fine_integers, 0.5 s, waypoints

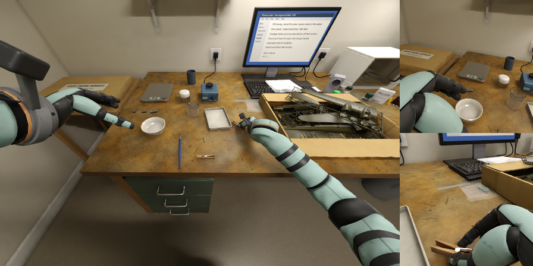R 730 -183 19, 50 50 -71, 71 -71 0, 2, tips 13 29 105, 13 50 105, 5 37 59. L 476 166 283, 46 -58 -67, -78 -62 1, 81, tips 13 10 103, 18 -89 104, 3 -89 105. Camera 257 1 451, 69 1 -72, 1 -100 0
73017,-18309,1895,-24579,-10179,-10183,225,1285,2867,10464,1308,4999,10542,491,3705,5870,47643,16568,28341,23277,-11169,10315,8060,1270,1027,10333,1783,-8898,10428,340,-8947,10526

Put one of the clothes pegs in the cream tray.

72747,-18630,4869,-24580,-10228,-10198,0,1289,3184,10348,1346,4704,10423,487,3691,5800,47661,16544,28356,23269,-11165,10359,8060,1267,1024,10334,1783,-8896,10429,339,-8945,10527
